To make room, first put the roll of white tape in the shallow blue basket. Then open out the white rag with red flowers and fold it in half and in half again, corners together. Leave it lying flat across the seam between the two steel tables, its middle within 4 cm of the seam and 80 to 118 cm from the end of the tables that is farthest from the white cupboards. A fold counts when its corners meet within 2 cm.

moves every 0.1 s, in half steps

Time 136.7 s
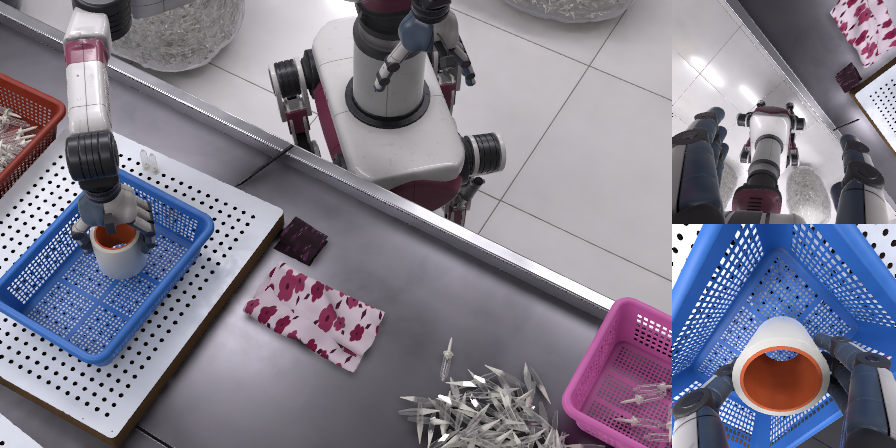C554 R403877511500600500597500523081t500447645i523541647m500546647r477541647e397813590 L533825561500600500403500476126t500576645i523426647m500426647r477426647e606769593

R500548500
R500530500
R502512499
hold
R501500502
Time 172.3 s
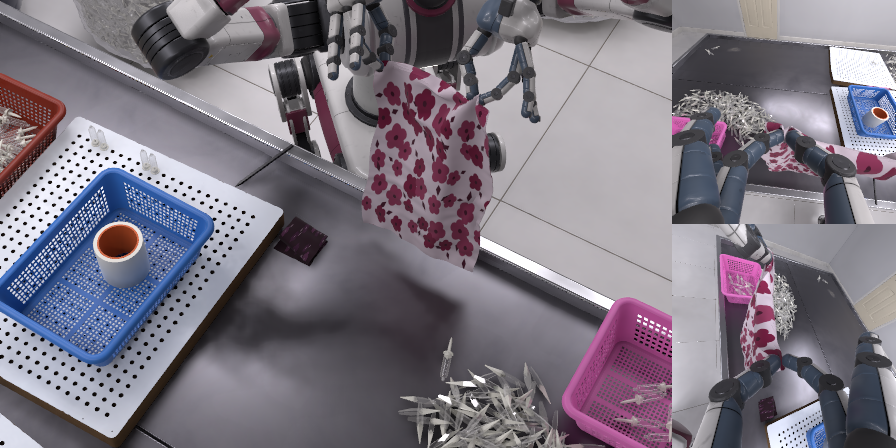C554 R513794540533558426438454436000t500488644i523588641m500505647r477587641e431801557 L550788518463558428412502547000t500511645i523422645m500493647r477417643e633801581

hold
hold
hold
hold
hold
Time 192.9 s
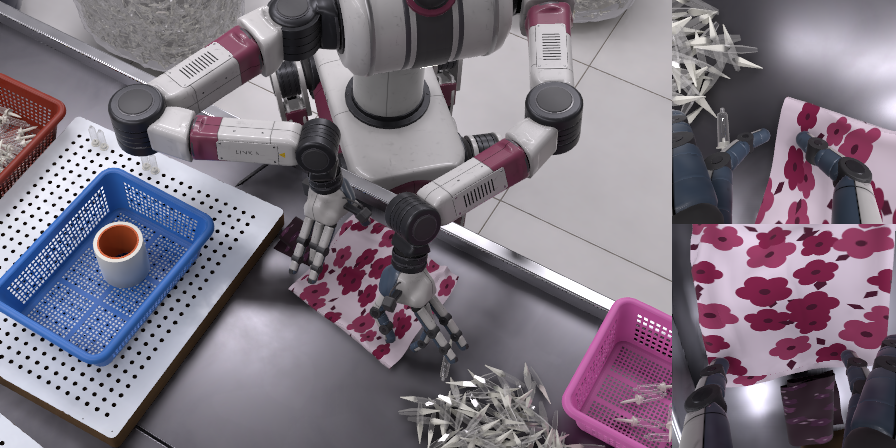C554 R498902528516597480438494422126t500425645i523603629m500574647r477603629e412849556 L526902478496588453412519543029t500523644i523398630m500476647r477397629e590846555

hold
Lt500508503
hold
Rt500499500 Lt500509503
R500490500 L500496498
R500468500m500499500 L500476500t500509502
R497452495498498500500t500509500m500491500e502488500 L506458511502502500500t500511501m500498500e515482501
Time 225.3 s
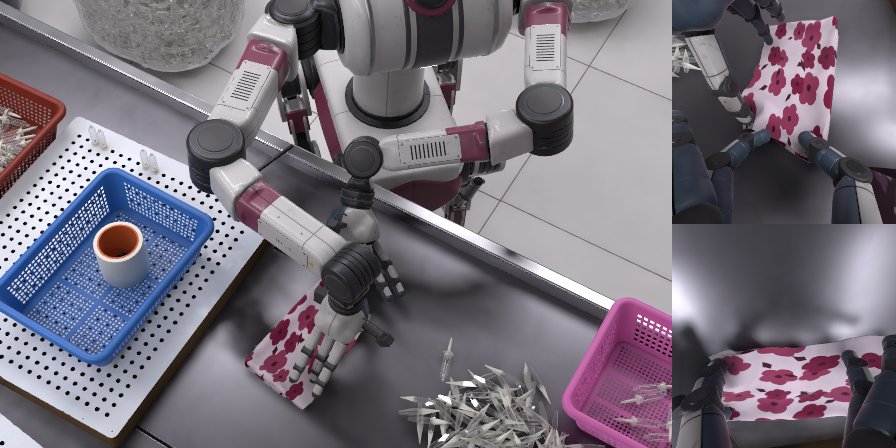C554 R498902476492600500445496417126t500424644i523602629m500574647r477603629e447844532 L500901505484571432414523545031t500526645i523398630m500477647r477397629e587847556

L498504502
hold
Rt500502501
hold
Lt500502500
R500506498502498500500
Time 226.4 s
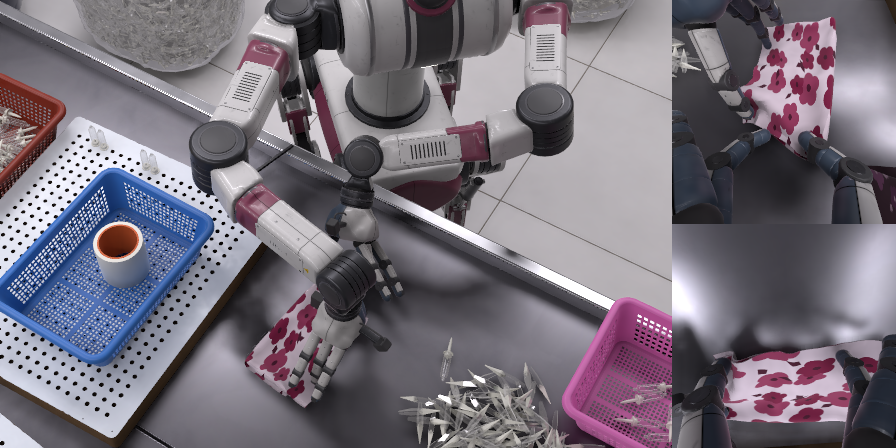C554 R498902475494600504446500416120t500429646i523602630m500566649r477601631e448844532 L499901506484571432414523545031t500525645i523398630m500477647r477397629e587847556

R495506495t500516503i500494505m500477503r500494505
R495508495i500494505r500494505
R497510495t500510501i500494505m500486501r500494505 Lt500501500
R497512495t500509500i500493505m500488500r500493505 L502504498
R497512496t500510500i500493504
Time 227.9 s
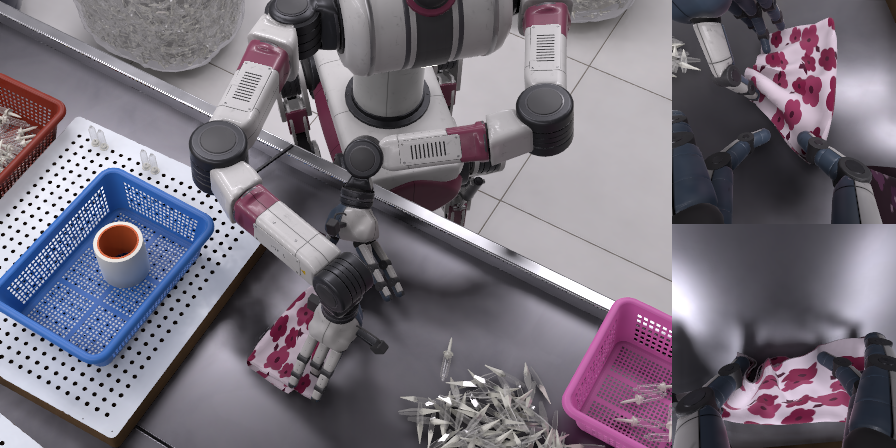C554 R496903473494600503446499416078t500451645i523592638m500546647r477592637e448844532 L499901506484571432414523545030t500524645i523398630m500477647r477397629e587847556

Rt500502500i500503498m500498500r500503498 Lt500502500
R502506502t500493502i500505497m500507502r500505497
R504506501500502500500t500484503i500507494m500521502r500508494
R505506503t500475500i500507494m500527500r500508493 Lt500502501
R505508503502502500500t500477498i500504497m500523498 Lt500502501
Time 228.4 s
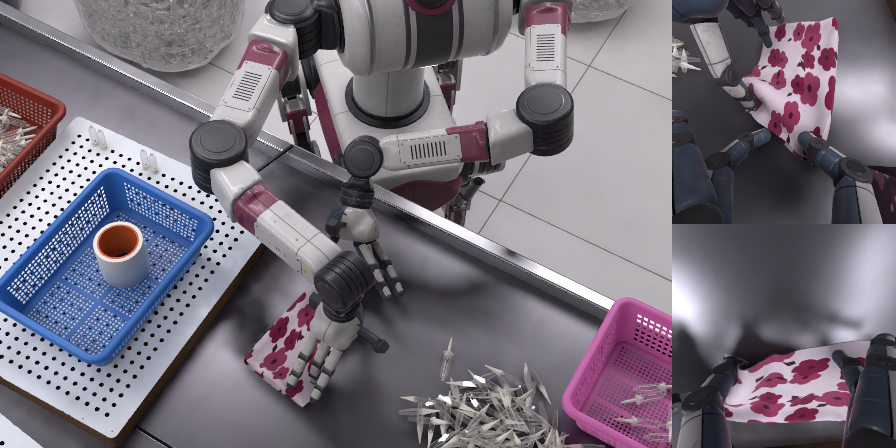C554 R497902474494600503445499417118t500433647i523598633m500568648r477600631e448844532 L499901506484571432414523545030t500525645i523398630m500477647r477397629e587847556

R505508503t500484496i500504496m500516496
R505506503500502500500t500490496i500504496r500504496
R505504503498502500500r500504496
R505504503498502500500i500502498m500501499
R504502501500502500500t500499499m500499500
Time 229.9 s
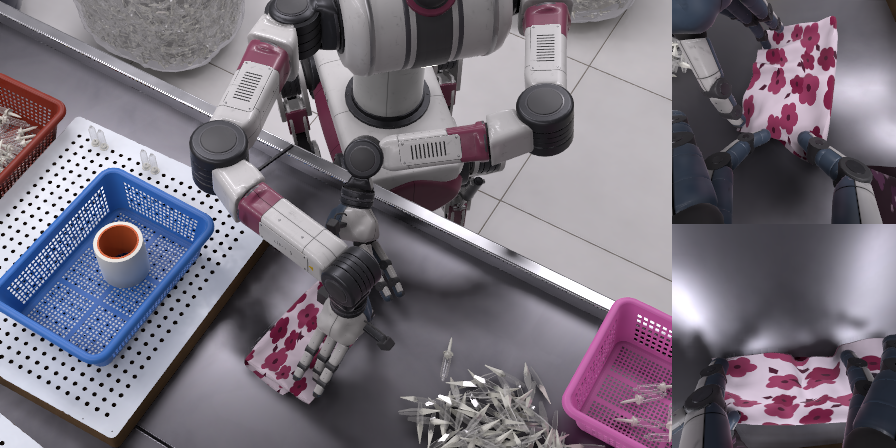C554 R500903476495600503440500420126t500425645i523603629m500573647r477598633e448844532 L499901506484571432414523545030t500525645i523398630m500477647r477397629e587847556

R505500505495502505500 Lt500501501
R506500507495500505500m500501500r500504496
R503494504e498502500 L503496504
R496472493502500500500e504496499 L512476516
R482454481505500497500t500499500 L523458524504502499500t500499500m500501500
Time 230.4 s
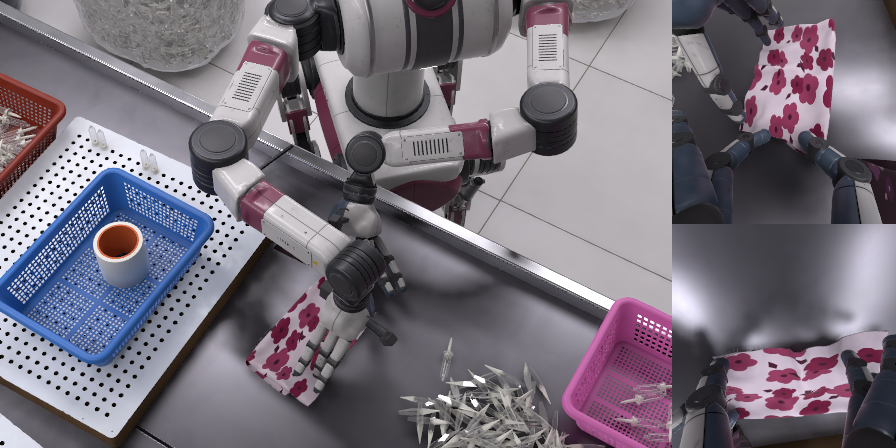C554 R500899476493600502440498420126t500426646i523603629m500574647r477598633e448843532 L501898508484572432414523545031t500526646i523398630m500477647r477397629e588846555

R457452470t500499499r500504496 L535452521513506501500t500494498m500506498r500501501
R434466469502500498500t500499499 L540462508521510504500t500495499m500504500r500500501
R421482476499500496500 L536478486526512505500t500494498i500501500m500506498r500502502
R419488493494498491500e432504529 L526488470526512505500t500500501i500500499m500499501r500501500
R419498521486498484500r500504496e396516551 L514498458523508503500t500498500i500500499m500503500
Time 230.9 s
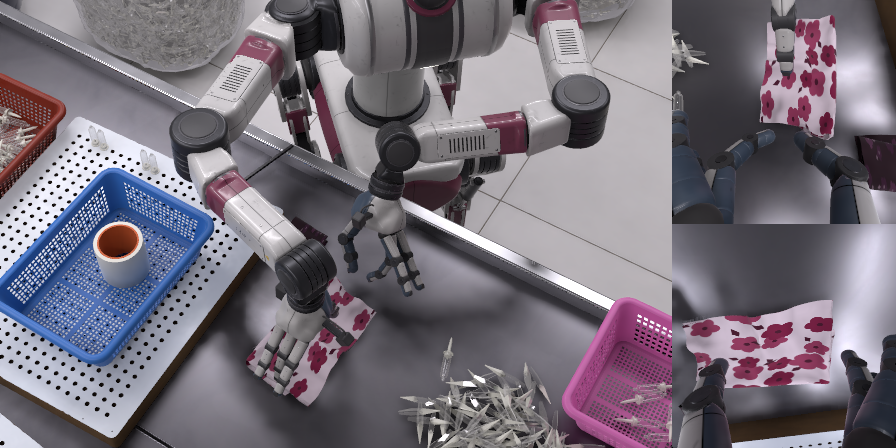C554 R482891472499600501441500419126t500425645i523603629m500574647r477598633e441840535 L509891506476582448418511556021t500521645i523399630m500482646r477400632e600841556

R430510545486498481500 L503508448519506504500t500501501i500498499m500498501r500498498
R463518555488498484500 L496514444517506505500i500499500m500500501
R493520546494498491500 L497514449515506503500
R505514525 L500508469509504502500
Rr500504496 Lr500496496
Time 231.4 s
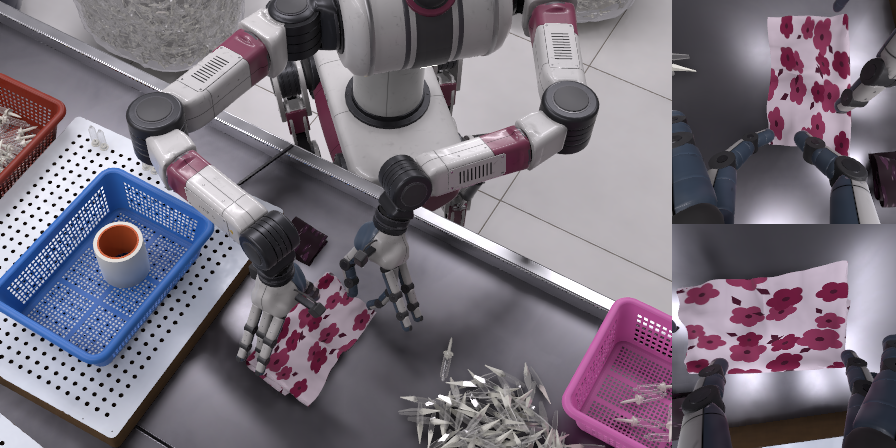C554 R476895482508599493442499419126t500425645i523603629m500574647r477597634e421843547 L509894495472587461420501560022t500521645i523397629m500481647r477401632e596845555

hold
R500500500
L500502500
Rr500504497
hold
hold
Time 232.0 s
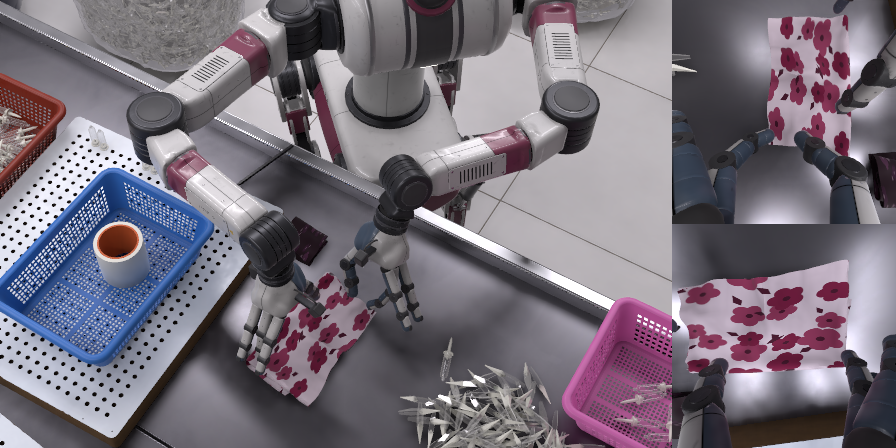C554 R476895482508599493442499419126t500425645i523603629m500574647r477598633e421843547 L509894495472587460420502560022t500521645i523398629m500481647r477401632e596845555

Rr500504496 L500502498
hold
Rr500504497
Rr500502498
Rr500504497
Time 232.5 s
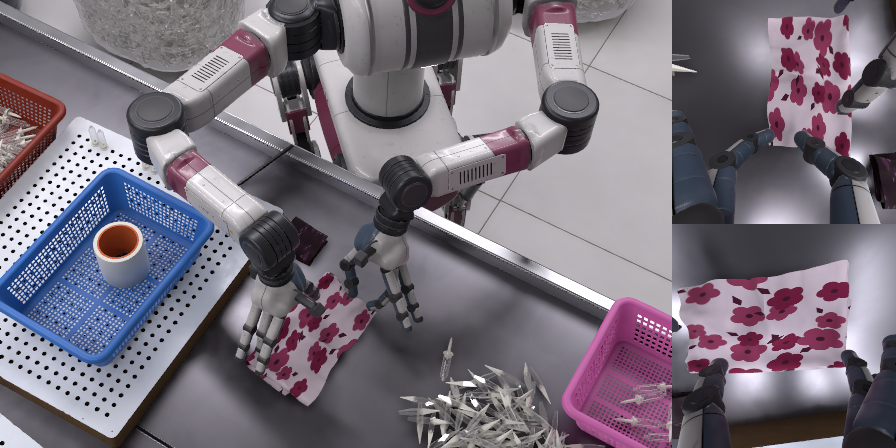C554 R476895482508599493442499419126t500425645i523603629m500574647r477601631e421843547 L509894495472587460420502560022t500521645i523398629m500481647r477401632e596845555

R497516505500500498500 L495512495
R495536513497500495500r500501499 L487528486
R493542514497500495500 L485538485
R497536507r500501499 L487534486500502502500
R500520502 L492528493
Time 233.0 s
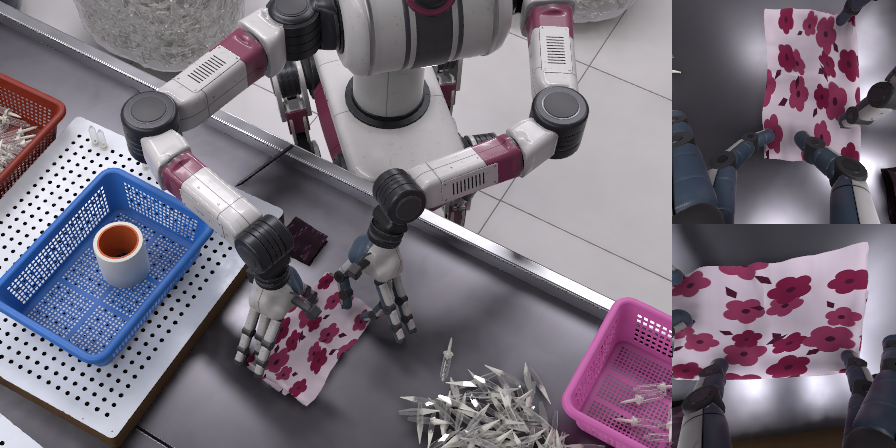C554 R475902484511599492442500419126t500425645i523603629m500574647r477601631e418846550 L506900493471587461421501561022t500521645i523398629m500481647r477401632e592849555

L497524496500500500500
L500516500
L502510500t500498500m500502500r500497497
R500504498 L500510500t500495500m500506500
L498510502
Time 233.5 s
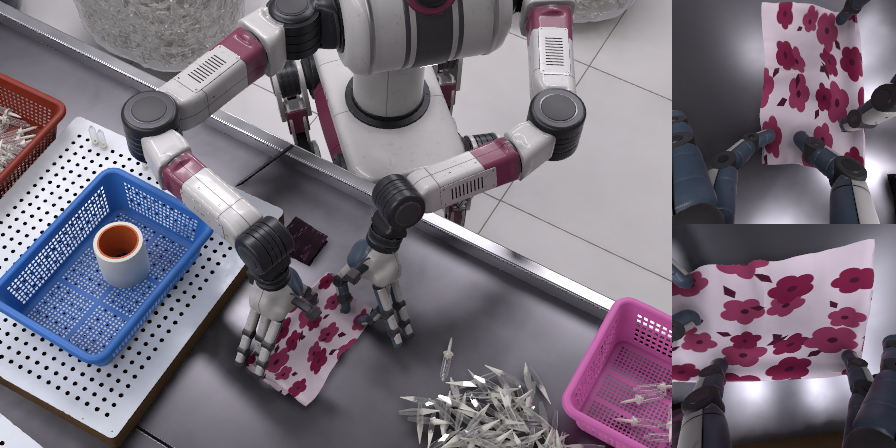C554 R475903484511599491442500419126t500425645i523603629m500574647r477601631e418846550 L505902492470587461421500561018t500519645i523398629m500483647r477401633e591850555

L496510503m500506499
Rm500499499 L496510503t500496501m500506500
L496510503t500496501m500506500
L496510503m500505500
L496510503t500496500m500506499
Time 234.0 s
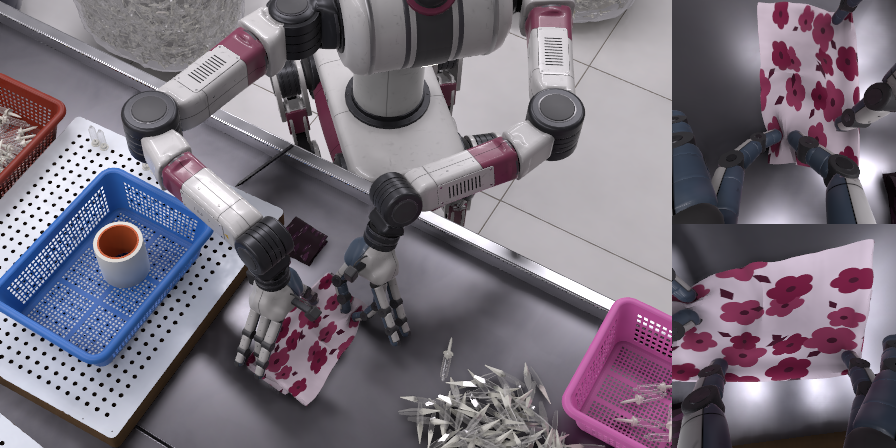C554 R475903484511599492442500419126t500424645i523603629m500574646r477601631e418846550 L504902493470587460421500561005t500513645i523398629m500490647r477402633e591850555

Rt500500501m500500501 L496510503t500496500m500506499
L496510501t500496500m500506499
Rm500499501 Lt500501500m500503499
Rm500499501 Lt500496498i500501501m500511495r500497497
Lt500491496i500504504m500518491r500501500
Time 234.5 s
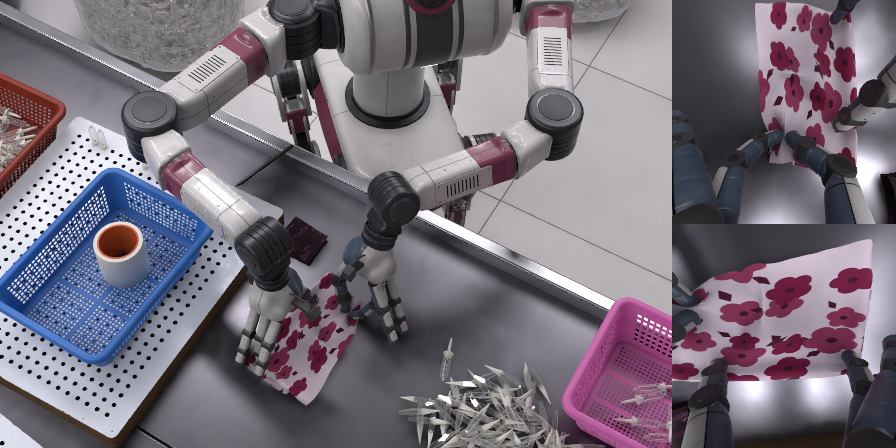C554 R475903484511599492442500419126t500424645i523603629m500574646r477601631e418846550 L504902494471587460420501561001t500511644i523398630m500492647r477402633e590850555

L500506500t500488495i500508506m500522489r500504503
L498500500i500507506r500505504
L496492501i500506505m500521490r500503503
Rt500501499 L496486503i500507505r500502501
L496480503i500506504r500502501
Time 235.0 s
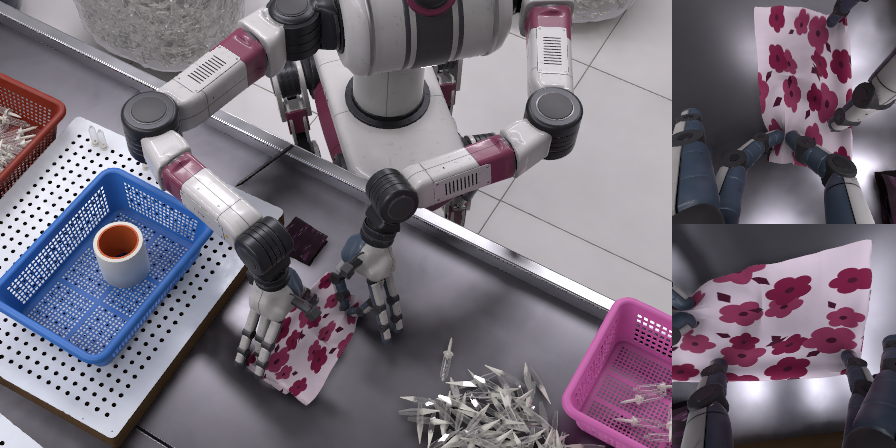C554 R475903484511599492442500419126t500424645i523603629m500574647r477601631e418846550 L503900494471587461421501561000t500510644i523409638m500493647r477410639e590849555

L495480503r500504502
L495486503i500504503r500505503
L498494502i500505503r500506503
Rm500499500 Li500504502r500505503
Rt500501501 Li500500499r500504502
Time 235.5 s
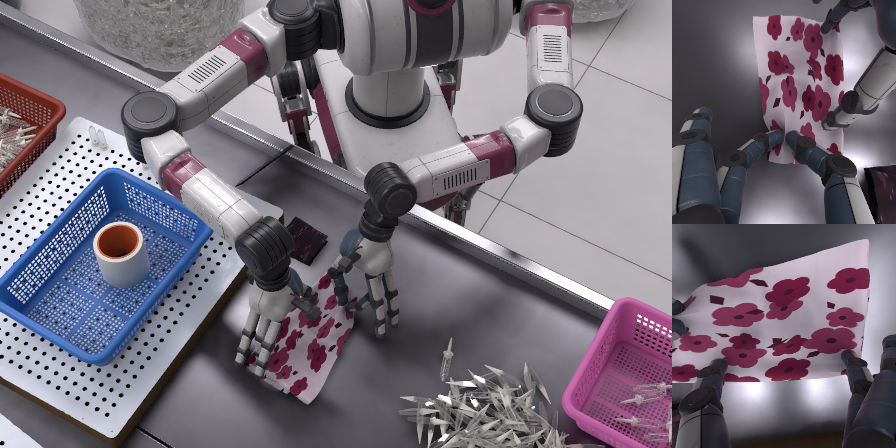C554 R475903484511599491442499419126t500424644i523603629m500574647r477601631e418846550 L502898495471587461421501561000t500511644i523416642m500493647r477417643e589847555

Li500501500r500504502
L500500498i500504502
L498492498i500506503r500503501
L492484502
L489478504i500504502r500502501
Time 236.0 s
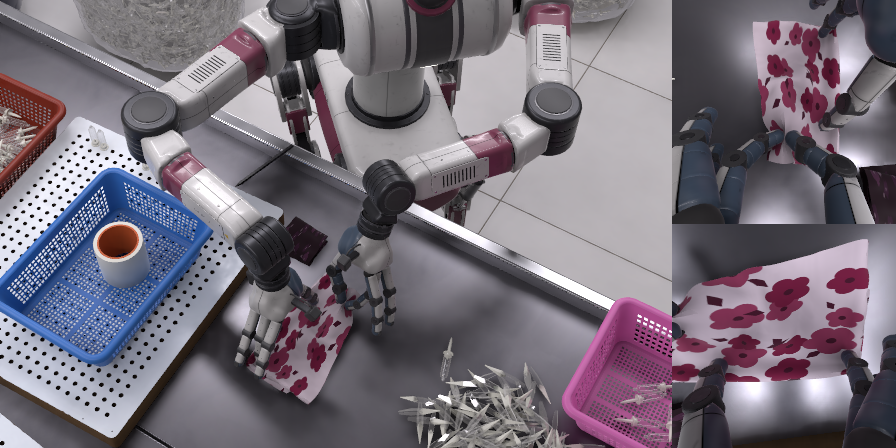C554 R475903484511599492442500419126t500424645i523603629m500574647r477601631e418846550 L502896495471587461420501561000t500511644i523420644m500493647r477421645e589846556

L487476505i500503501
L487476505
Rt500501501 L489482504
L495490503
Rm500500499
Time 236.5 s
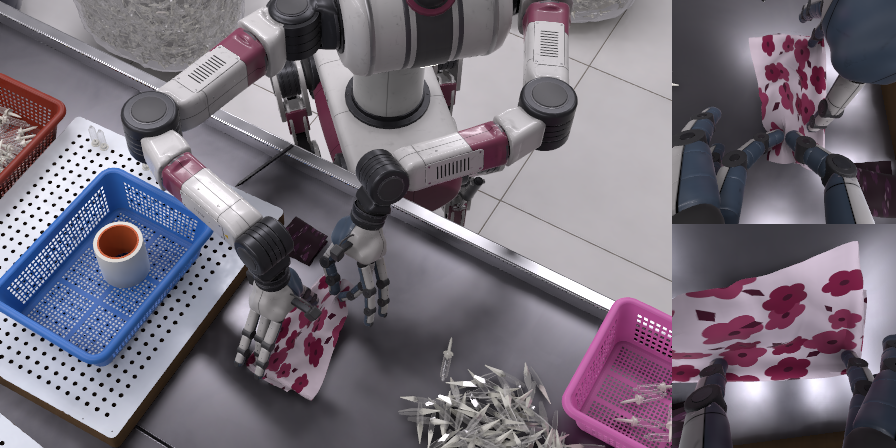C554 R475903484511599492442500419126t500424645i523603629m500574647r477601631e418846550 L499891496471587461421501561000t500511644i523423645m500493647r477422645e586843556

Rm500500499 L500500500
Rm500501500
Rm500500501
R500504500 Lt500491496m500516492
R500506500 Lt500493497m500513494
Rt500501500 Lt500494498m500511495
L502498498t500495498i500498499m500509496r500499499
L504496497t500496499i500496498m500508497r500496498
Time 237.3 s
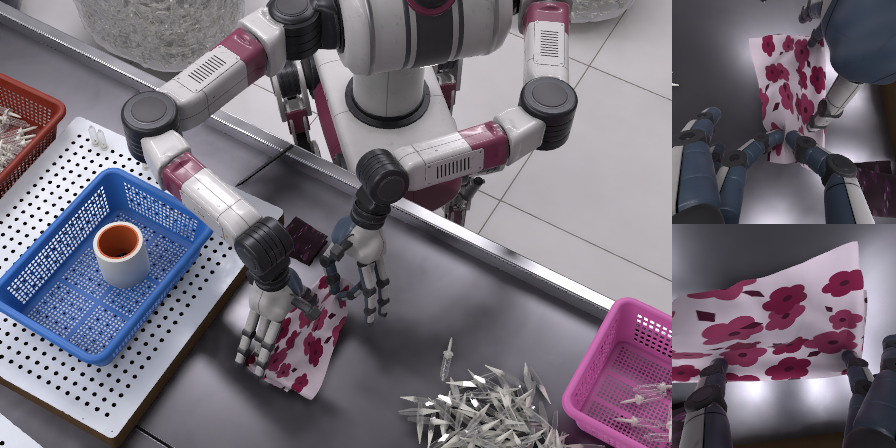C554 R475903484511599492442500419126t500424645i523603629m500575647r477601631e418846550 L499891496471587461421501561000t500511645i523422645m500493647r477422645e586843556

L504496497t500497499i500493497m500507497r500494497
L504496499i500492496m500506497r500492496
Rm500499500 L504496499i500492496r500492496
L504496497t500497499i500494496m500505498r500493496
Li500495497r500495496
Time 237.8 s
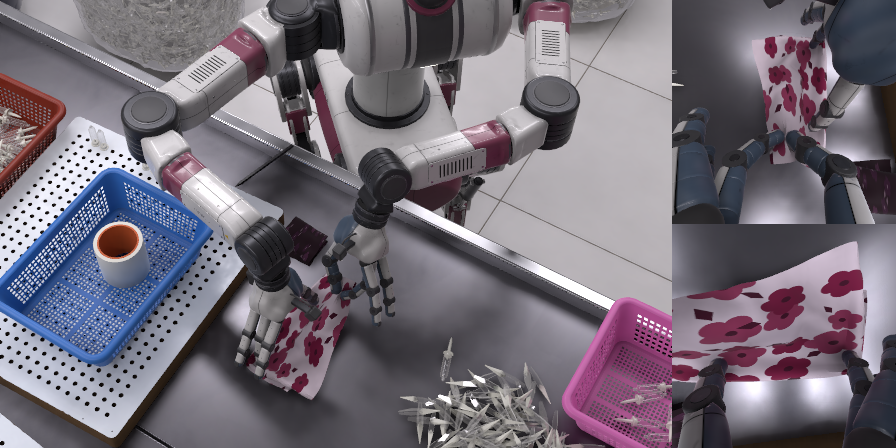C554 R475903484511599492442500419126t500424645i523603629m500574646r477601631e418846550 L500890496471587461420501561001t500511645i523412640m500493647r477412640e587843556

Rm500498501 Li500496497r500496497
Rt500502501 Li500496498m500504498r500496497
Lt500497499i500497498
R500506500 L500500500i500498499r500498499
R500500498t500507500m500493500 Lt500495498i500498499m500507497r500498499
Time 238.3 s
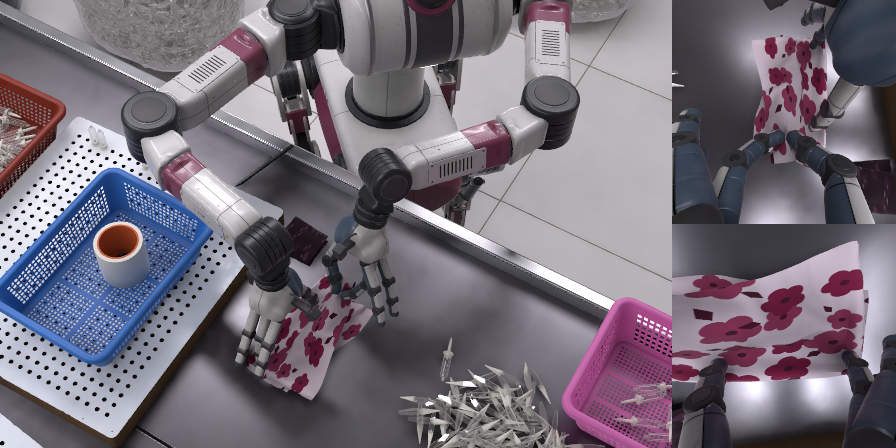C554 R475903484511599492442500419126t500424645i523603629m500574646r477601631e418846550 L500889496471587461421501561001t500512645i523407637m500493647r477407637e587842556

R497484495t500513500m500488500 Lt500491496i500501501m500513494r500501501
R496472489500494500500m500488500e504498497 Lt500487494i500504503m500519490r500506504
R494468483498484498500t500510500m500489500 Lt500487494r500507504
R494472481498474498500t500508500m500489500 Li500505503m500519490r500507504
R493476479498470498500t500507500m500488500 Li500504503r500507504
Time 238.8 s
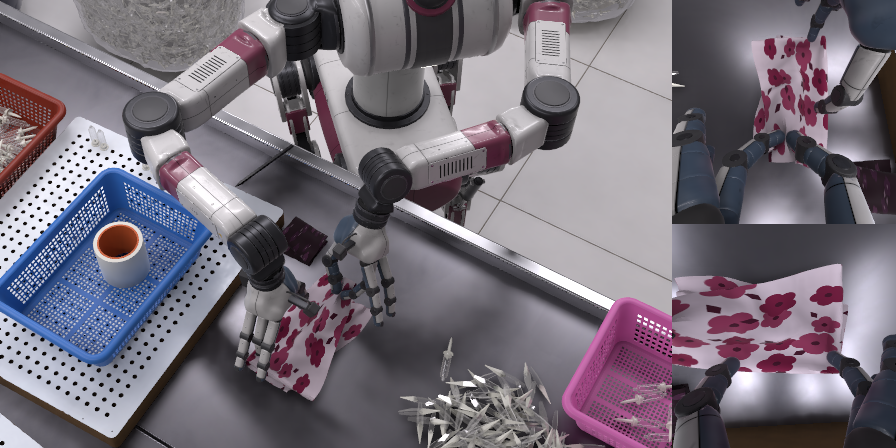C554 R474896480513599492453500412098t500440645i523603629m500555647r477601631e419845549 L500889496471587461420501561000t500511645i523411640m500494646r477414641e587842556

R495478477498468498500t500506500m500489500 Li500504503r500507504
R495480477498468498500t500506500m500489500 Li500504502r500507504
R497482476498468498500t500507500m500488500 Li500499500
R497484476498470500500t500508500m500488500 Li500498499r500504501
R499486478498470500500t500509500m500488500 Li500502501
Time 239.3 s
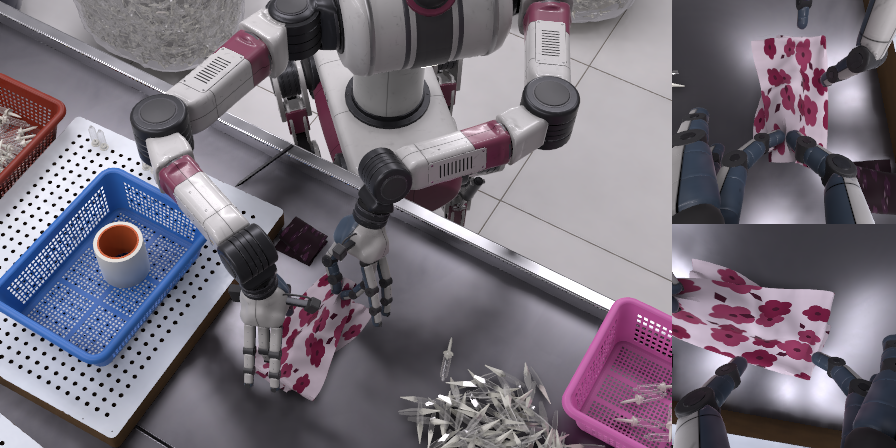C554 R473891474516599495480498402072t500449646i523603629m500538647r477601631e423843545 L500889496471587461420501561000t500511645i523412640m500494646r477422645e587842556

R504492481498470498500t500509500m500488500 Li500502501r500501500
R505496483500472498500t500509500m500488500 Li500501500
R505498483500472500500t500509500m500488500e523506483 Li500501501
R507500484500472500500t500509500m500494500 Li500503501
R509502484498474500500t500511500m500495500 Li500503501
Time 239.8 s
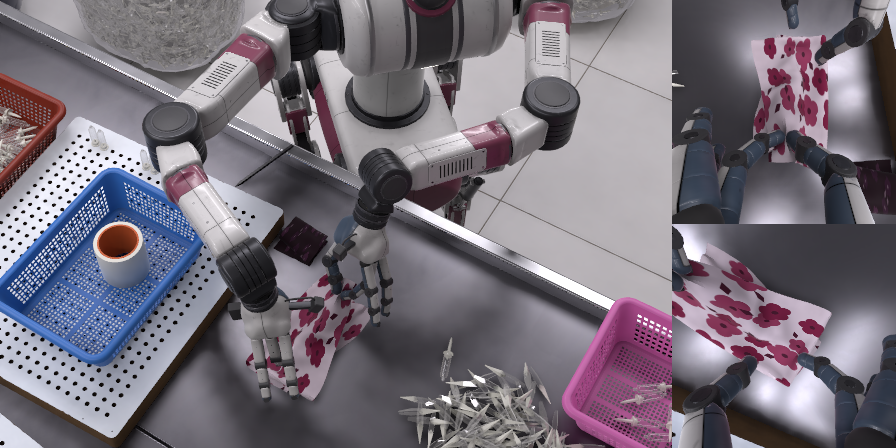C554 R475890469518598499506498400045t500461646i523603629m500523647r477601631e429843541 L500889496471587461420501561000t500511645i523417643m500494646r477422645e587843556

R509502486498474500500t500512500 Li500500499
R509502486500474500500t500513499 Li500502501
R509506486500474500500t500503499m500497499 Li500505502
R509506484500472502500t500506498i500498502m500490497r500500499
R511506485500472502500t500505500i500500501m500501500r500501499
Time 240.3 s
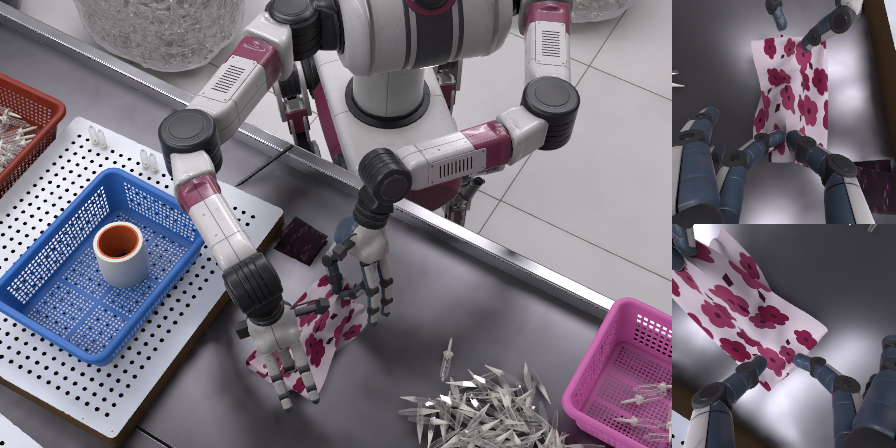C554 R477891466517598504531498405026t500472644i523602629m500516645r477600632e436843537 L500889496471587461421501561000t500511645i523422645m500494646r477422645e587843556

R513506485498474500500m500503501r500502498
R511508485498474500500t500504500
R511506485500472500500t500501500r500504496
R513506485500472500500t500502500i500502498
R511506485500474500500t500501500
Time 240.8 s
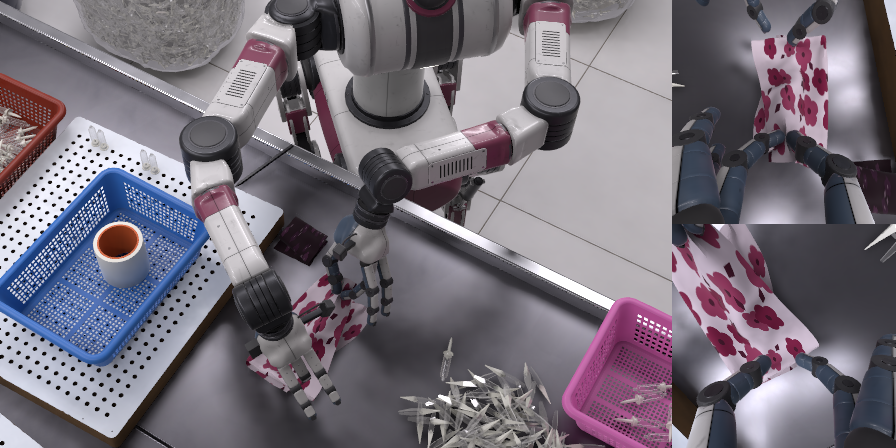C554 R480893462516598508553498415027t500477645i523601631m500521647r477600632e445843533 L500889496471587461420501561000t500511645i523422645m500494646r477422645e587843556

R511508485500474500500
R513508485498474500500
R513506485498472500500
R511506485500472502500
R510506488500476502500
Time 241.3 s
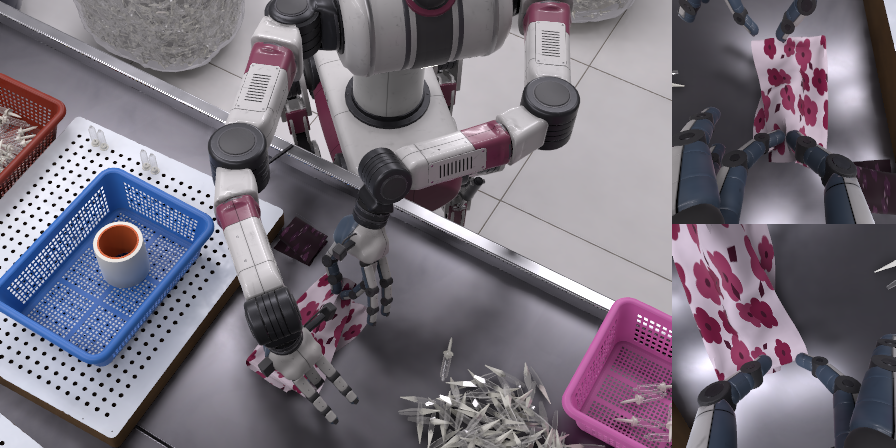C554 R483894458514598511571498429026t500477645i523601631m500521647r477600632e457843529 L500889496471587461420501561000t500511645i523422645m500494646r477422645e587843556

R507504492
hold
hold
hold
hold
R505524497
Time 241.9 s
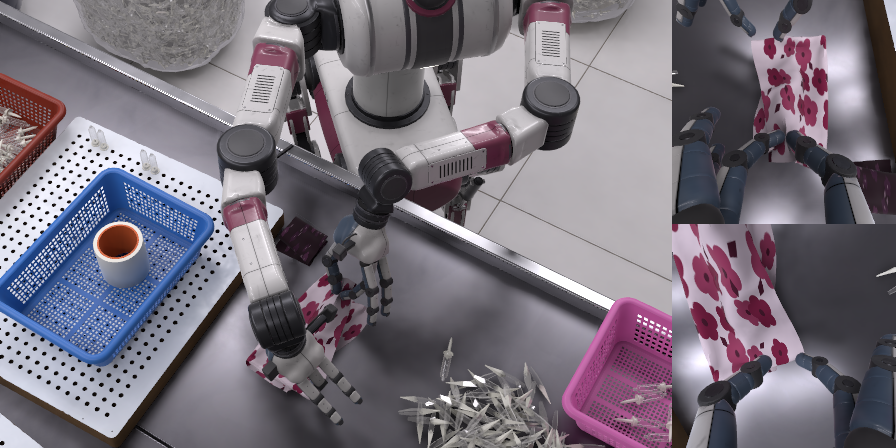C554 R484895457513598512574498433026t500477645i523601631m500521647r477600632e460843529 L500889496471587461421501561000t500511645i523422645m500494646r477422645e587843556

R509546494
R507548494
R504534497
R500516500
Rt500503501i500502498m500495500r500503497
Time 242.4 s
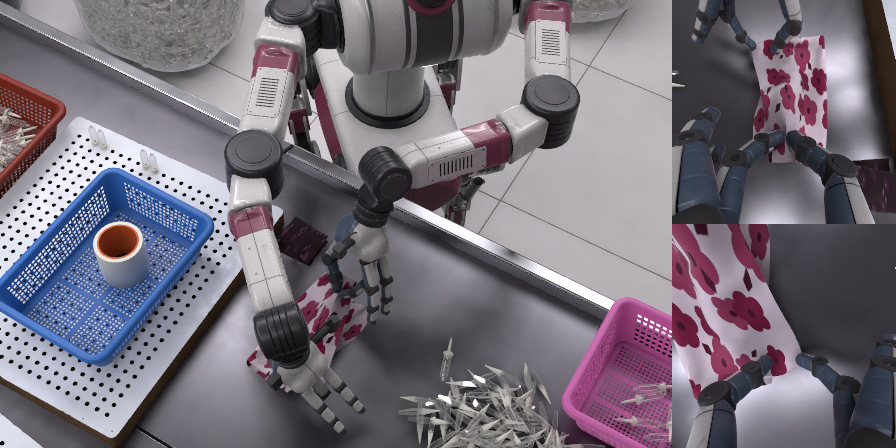C554 R485902457513598512574498433025t500478644i523601631m500521647r477600632e463846528 L500889496471587461421501561000t500511645i523422645m500494646r477422645e587842556

R498512500t500503501e488512502
R496512503t500503501m500495500
R494512501t500503501m500495500
R494512501t500503501m500495500
R495512503t500503501m500495500
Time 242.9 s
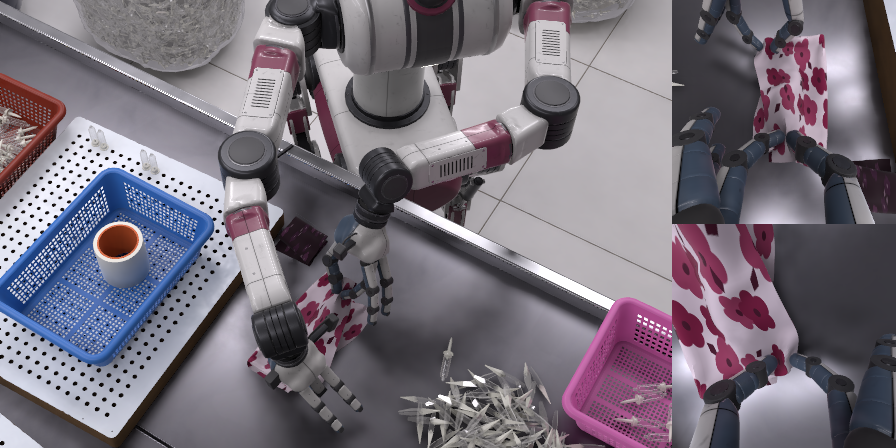C554 R484903458513598512574498433011t500484644i523601631m500513647r477599632e461847528 L500889496471587461421501561000t500511645i523422645m500494646r477422645e587843556

R495512503t500503501m500495500
R494512501t500503501m500495500
R494512501t500502501m500495500
R495512503t500503501m500495500
Rm500495500
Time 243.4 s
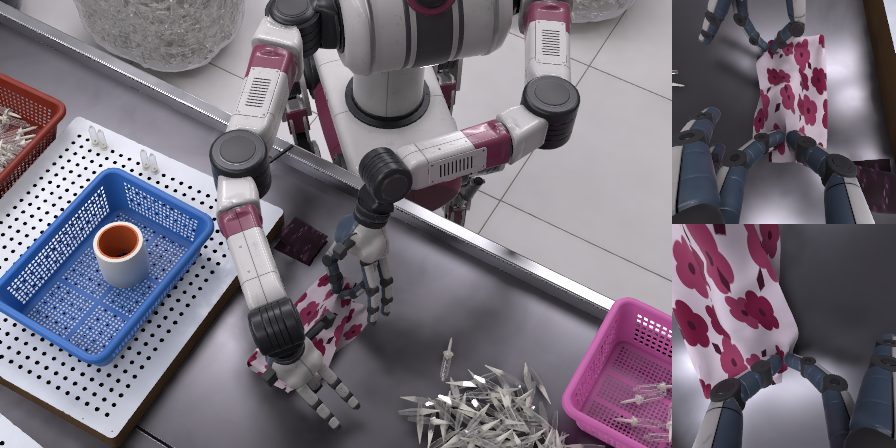C554 R483902459513598511574498433002t500489644i523601631m500509647r477599632e457847529 L500889496471587461421501561000t500511645i523422645m500494646r477422645e587843556

R496512501t500503501m500499500
Rt500501500i500502498m500495498
Rt500505498i500500499m500487495r500502499
Rt500509496i500497503m500480491r500498502
Rt500511495i500494505m500478489r500495504
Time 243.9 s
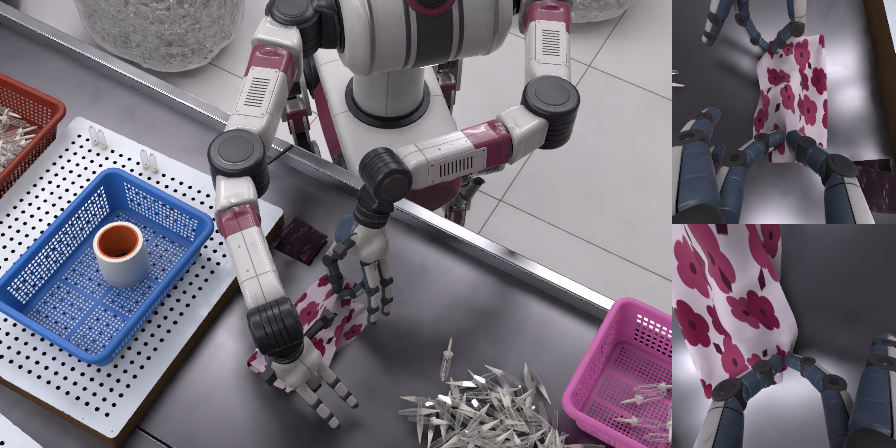C554 R483902459513598511574498433000t500490644i523597634m500508647r477599633e456847529 L500889496471587461421501561000t500511645i523422645m500494646r477422645e587843556

R498510498i500494505r500494505
R494496501i500494505r500493505
R489482504i500495504r500494504
R485468505r500495503
R485460505i500498501r500494503
